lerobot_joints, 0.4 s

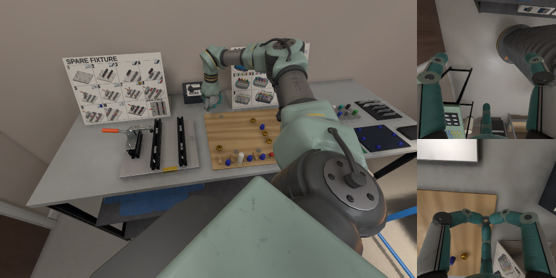R joints 100 56 -117 69 -103 88 -135, 540 -489 62, 0 0 -100, 48 -88 0, 15, tips 0 -16 132, 13 7 132, -13 8 132. L joints -3 127 24 125 -79 100 -79, 307 332 324, 0 0 -100, 0 -100 0, 142, tips 0 82 147, 71 -41 147, -71 -41 147. Torso joints 380. Base. Head -43 49. Camera 83 -54 552, 48 -45 -75, -68 -74 0
{"right_j1.pos": 99.7, "right_j2.pos": 56.2, "right_j3.pos": -117.1, "right_j4.pos": 68.7, "right_j5.pos": -103.4, "right_j6.pos": 88.1, "right_j7.pos": -134.7, "right_grip.pos": 10, "right_thumb_x.pos": 0.0, "right_thumb_y.pos": -16.1, "right_thumb_z.pos": 132.5, "right_index_x.pos": 12.9, "right_index_y.pos": 7.0, "right_index_z.pos": 132.1, "right_middle_x.pos": -13.4, "right_middle_y.pos": 7.5, "right_middle_z.pos": 132.1, "left_j1.pos": -2.7, "left_j2.pos": 127.4, "left_j3.pos": 23.8, "left_j4.pos": 124.8, "left_j5.pos": -79.4, "left_j6.pos": 100.0, "left_j7.pos": -79.4, "left_grip.pos": 100, "left_thumb_x.pos": 0.0, "left_thumb_y.pos": 82.0, "left_thumb_z.pos": 146.6, "left_index_x.pos": 71.1, "left_index_y.pos": -41.0, "left_index_z.pos": 146.5, "left_middle_x.pos": -71.1, "left_middle_y.pos": -41.0, "left_middle_z.pos": 146.5, "t1.pos": 380.0, "forward.pos": 0.0, "left.pos": 0.0, "turn_left.pos": 0.0, "pan.pos": -42.6, "tilt.pos": 48.8}

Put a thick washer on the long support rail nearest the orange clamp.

{"right_j1.pos": 105.5, "right_j2.pos": 56.3, "right_j3.pos": -116.4, "right_j4.pos": 86.3, "right_j5.pos": -107.7, "right_j6.pos": 91.9, "right_j7.pos": -118.7, "right_grip.pos": 0, "right_thumb_x.pos": 0.0, "right_thumb_y.pos": -13.4, "right_thumb_z.pos": 130.1, "right_index_x.pos": 8.3, "right_index_y.pos": 4.5, "right_index_z.pos": 129.2, "right_middle_x.pos": -8.6, "right_middle_y.pos": 5.0, "right_middle_z.pos": 129.1, "left_j1.pos": -2.7, "left_j2.pos": 127.4, "left_j3.pos": 23.8, "left_j4.pos": 124.8, "left_j5.pos": -79.4, "left_j6.pos": 99.9, "left_j7.pos": -79.4, "left_grip.pos": 100, "left_thumb_x.pos": 0.0, "left_thumb_y.pos": 82.0, "left_thumb_z.pos": 146.6, "left_index_x.pos": 71.1, "left_index_y.pos": -41.0, "left_index_z.pos": 146.5, "left_middle_x.pos": -71.1, "left_middle_y.pos": -41.0, "left_middle_z.pos": 146.5, "t1.pos": 380.0, "forward.pos": 0.0, "left.pos": 0.1, "turn_left.pos": 0.0, "pan.pos": -42.6, "tilt.pos": 48.8}
